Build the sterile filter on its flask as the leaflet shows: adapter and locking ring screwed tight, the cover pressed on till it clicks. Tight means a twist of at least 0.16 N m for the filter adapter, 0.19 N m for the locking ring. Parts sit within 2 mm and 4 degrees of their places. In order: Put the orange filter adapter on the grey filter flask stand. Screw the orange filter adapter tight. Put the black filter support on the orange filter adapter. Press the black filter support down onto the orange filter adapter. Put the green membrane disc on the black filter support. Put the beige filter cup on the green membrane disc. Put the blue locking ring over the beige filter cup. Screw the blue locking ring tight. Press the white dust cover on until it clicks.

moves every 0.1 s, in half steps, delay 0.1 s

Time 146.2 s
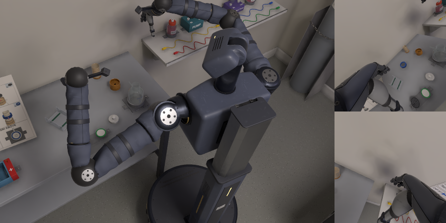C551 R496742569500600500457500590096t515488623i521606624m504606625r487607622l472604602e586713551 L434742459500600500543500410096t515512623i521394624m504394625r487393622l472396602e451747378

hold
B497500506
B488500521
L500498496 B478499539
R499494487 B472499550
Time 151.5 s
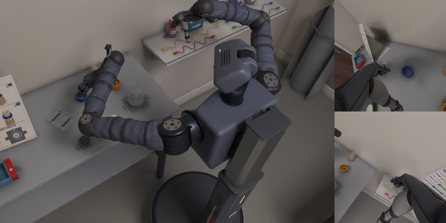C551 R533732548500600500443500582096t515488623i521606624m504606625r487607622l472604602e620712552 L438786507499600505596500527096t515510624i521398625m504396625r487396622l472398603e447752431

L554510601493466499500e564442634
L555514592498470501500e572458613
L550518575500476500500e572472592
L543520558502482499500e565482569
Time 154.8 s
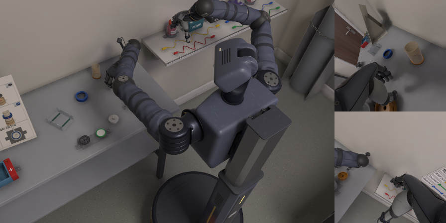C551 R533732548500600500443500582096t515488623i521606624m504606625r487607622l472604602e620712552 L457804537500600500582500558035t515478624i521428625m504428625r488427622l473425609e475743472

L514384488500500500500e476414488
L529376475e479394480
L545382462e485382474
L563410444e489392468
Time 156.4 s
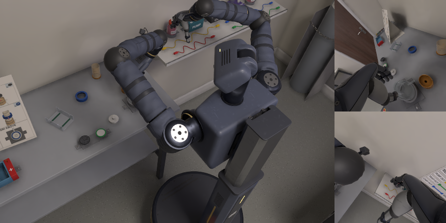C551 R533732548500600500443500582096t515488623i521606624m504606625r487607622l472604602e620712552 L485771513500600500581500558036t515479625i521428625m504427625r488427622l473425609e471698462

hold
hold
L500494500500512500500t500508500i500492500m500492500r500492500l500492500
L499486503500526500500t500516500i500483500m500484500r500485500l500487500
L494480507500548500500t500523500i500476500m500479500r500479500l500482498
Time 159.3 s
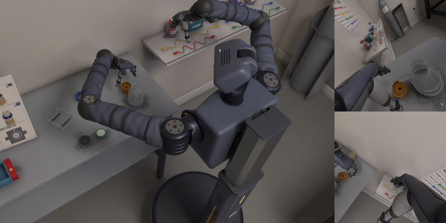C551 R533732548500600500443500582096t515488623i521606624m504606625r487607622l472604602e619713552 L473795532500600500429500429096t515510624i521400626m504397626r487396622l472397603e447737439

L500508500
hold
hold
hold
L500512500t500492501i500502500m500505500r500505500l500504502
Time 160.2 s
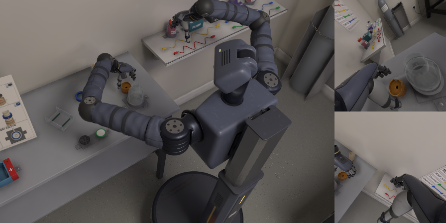C551 R533732548500600500443500582096t515488623i521606624m504606625r487607622l472604602e619713552 L473801531500600500430500429076t515498625i521408627m504406626r488405622l472404606e448740439

L500530500t500488500i500510500m500512500r500511500l500510502
L500520500t500488500i500511500m500512500r500511500l500513501
L500510500t500490500i500510500m500511500r500512500
Lt500497500i500511500m500505500r500505500
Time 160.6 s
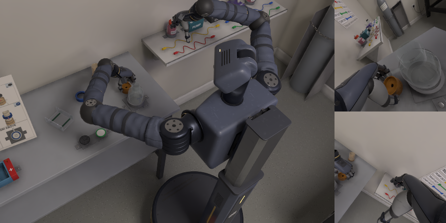C551 R533732548500600500443500582096t515488623i521606624m504606625r487607622l472604602e619713552 L473808532500600500430500429052t515486625i521417626m504420625r488418622l473417611e448744439

Li500501500m500501500r500503500l500502499
Lt501489498i500502499m500502499
Lt501479496i500505499m500503499
Lt501479496i500507499m500505499
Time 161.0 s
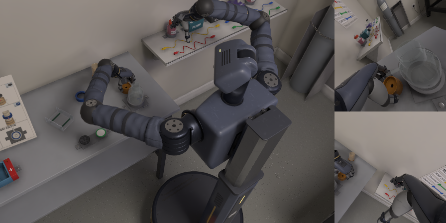C551 R533732548500600500443500582096t515488623i521606624m504606625r487607622l472604602e619713552 L473808532500600500430500429048t515485625i521421626m504422626r488424622l473422609e448744439

L502494499t501479495i500512498m500510498r500503500l500503500
L500484500500498500500t501480496i500513498m500511498r500504500l500504500
L492468506500488500500
L481454508500474500500m501511498e490462487
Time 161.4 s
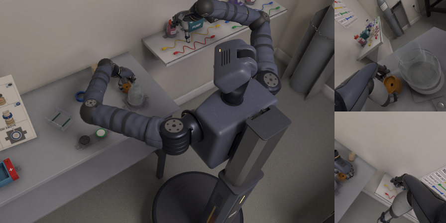C551 R533732548500600500443500582096t515488623i521606624m504606625r487607622l472604602e619713552 L473807531500600500430500429045t516481624i521421625m503421626r488427622l473425609e448744439

L468440502500454500500
L460434493500438500500
L457434481500428500500
L462438470500422500500
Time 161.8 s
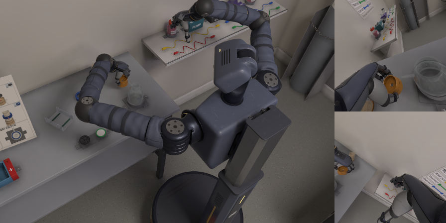C551 R533732548500600500443500582096t515488623i521606624m504606625r487607622l472604602e619713552 L466795532500600500456500410046t516482624i522421625m504421626r488428622l473426609e445734433

L473442466500422500500
L483446464500424500500e497448467
L495448461500422500500e501452476
L509446459500418500500e505458491
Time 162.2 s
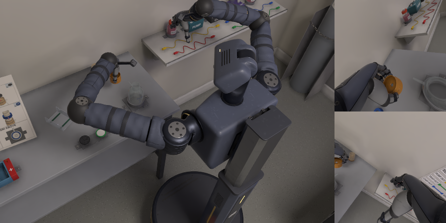C551 R533732548500600500443500582096t515488623i521606624m504606625r487607622l472604602e619713552 L460782525500600500512500401046t516482624i522421625m504421626r488428622l473426609e443721423

L528450463500418500500e511460515
L545456467497418499500e517462541
L558464474497420499500e527460565
L567474479498424501500e535462581
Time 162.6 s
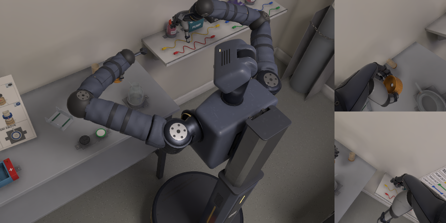C551 R533732548500600500443500582096t515488623i521606624m504606625r487607622l472604602e619713552 L465772516500600501567500425046t516482624i522421625m504421626r488428622l473426609e445712425

L567484485498434501500e541470585
L565494491497446499500
L554502495497460499500
L542510498497470499500
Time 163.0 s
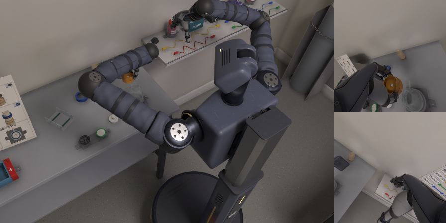C551 R533732548500600500443500582096t515488623i521606624m504606625r487607622l472604602e619713552 L479768513500600502594501466046t516482624i522421625m504421626r488428622l473426609e452706441

L528514499497480499500
L517516499497488499500
L506514500
L502508499
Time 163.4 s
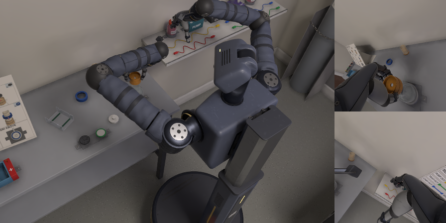C551 R533732548500600500443500582096t515488623i521606624m504606625r487607622l472604602e619713552 L485770513500600501598500482046t516482624i522421625m504421626r488428622l473426609e457707449

L500504500
hold
hold
hold
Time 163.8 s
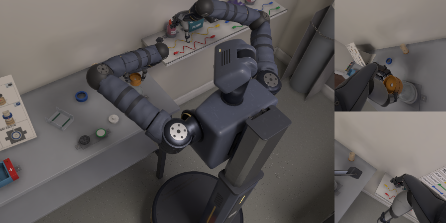C551 R533732548500600500443500582096t515488623i521606624m504606625r487607622l472604602e619713552 L485771513500600500598500483046t516482624i522421625m504421626r488428622l473426609e457708450

hold
L499502498
L501506497
L503508497500498500500
L503510497
L503510497
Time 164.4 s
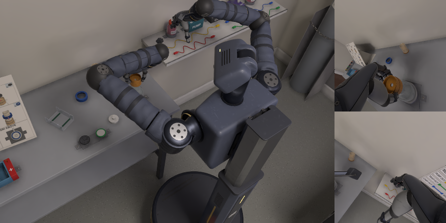C551 R533732548500600500443500582096t515488623i521606624m504606625r487607622l472604602e619713552 L486773512500600500599500483046t516482624i522421625m504421626r488428622l473426609e457708450

L502510499
L502510499
L500510500
L500510500
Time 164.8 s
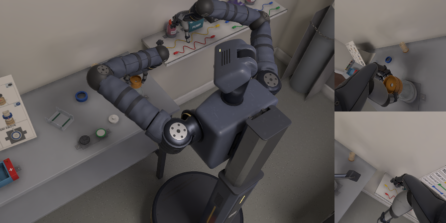C551 R533732548500600500443500582096t515488623i521606624m504606625r487607622l472604602e619713552 L486775512500600500599500483046t516482624i522421625m504421626r488428622l473426609e457710451

L500512500
L500512500
L500510500
L500508500
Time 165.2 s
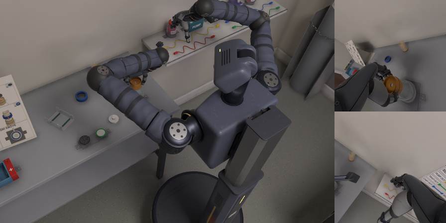C551 R533732548500600500443500582096t515488623i521606624m504606625r487607622l472604602e619713552 L486778512500600500599500483046t516482624i522421625m504421626r488428622l473426609e457711451

hold
hold
L501500497500514500500e496492491
L501502497500532500500
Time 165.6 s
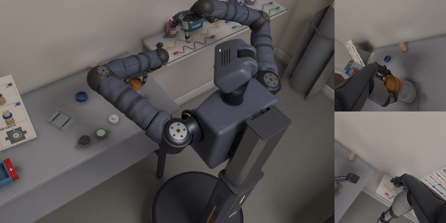C551 R533732548500600500443500582096t515488623i521606624m504606625r487607622l472604602e619713552 L486779512500600500599500483046t516482624i522421625m504422626r488428622l473426609e457712451

L499502498500554500500
L499502498500574500500e466498438
L499502498500592500500
L498502496499602498500
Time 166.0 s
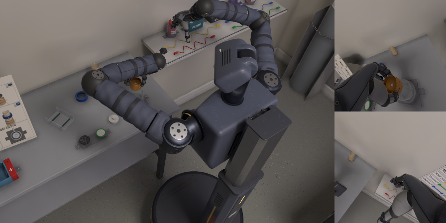C551 R533732548500600500443500582096t515488623i521606624m504606625r487607622l472604602e619713552 L486779512500600500585500448045t516482624i522421625m504422626r488428622l473426609e452710443

L498502496499606498500t500480496i498512499m501511497e462516401
L498502496500604500500e477504417
L498502496502590499500
L497502499501576497500e492502460
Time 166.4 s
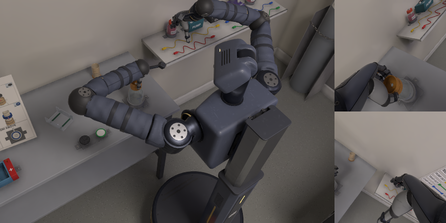C551 R533732548500600500443500582096t515488623i521606624m504606625r487607622l472604602e619713552 L486779512499600499524499403046t516482624i521421625m504422626r488428622l473426609e445712424

L497502499499572498500
L497502499500570500500t498480495
L497502499500568500500e492540497
L498502501499566498500e490566506
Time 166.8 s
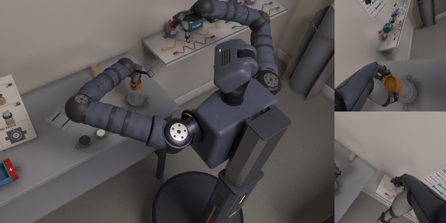C551 R533732548500600500443500582096t515488623i521606624m504606625r487607622l472604602e619713552 L486779512499600500469500405046t516482624i520421626m504422625r488428622l473426609e443714418

L496502502499574498500e493580520
L496502500497586499500e501576540
L496502500497594499500
L496504502497602499500
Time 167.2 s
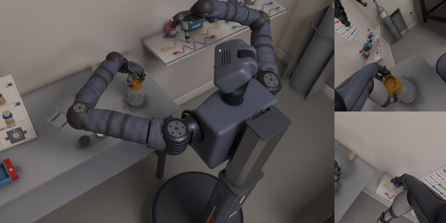C551 R533732548500600500443500582096t515488623i521606624m504606625r487607622l472604602e619713552 L485779511499600500423500436046t515482624i520421626m504422625r488428622l473426609e442729423

L497502503500608500500
L497502503500608500500e538502597
L499502503498608501500e545486600
L500502504497610503500
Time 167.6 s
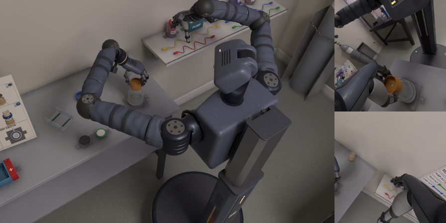C551 R533732548500600500443500582096t515488623i521606624m504606625r487607622l472604602e619713552 L485779512500600501400500509046t515482624i520421626m504422625r488428622l473426609e448733440

Re500500500 L502502504499610503500e555476586
L502502504498608501500e556444574
L502502504498602501500e555428562
L503502503499590503500e548436543
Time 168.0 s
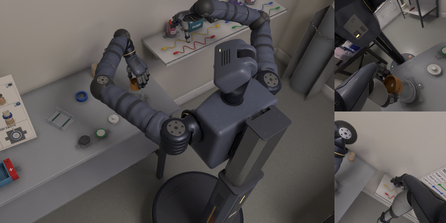C551 R533732548500600500443500582096t515488623i521606624m504606625r487607622l472604602e619713552 L485779512501600501438500578046t515482624i520421626m504422625r488428622l473426609e459727458

L503502503499574503500e538454530
L503500501499552503500
L503500501500530500500
L503502501500514500500
